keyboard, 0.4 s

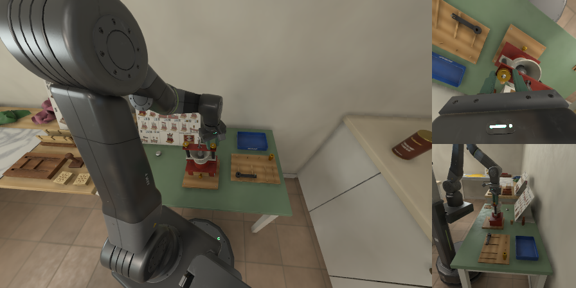R -15 533 432, 0 100 0, -87 0 -49, 37. Base. Head -61 50. Camera 776, 0 77 64, 100 0 0

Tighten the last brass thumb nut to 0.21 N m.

> s1 q48
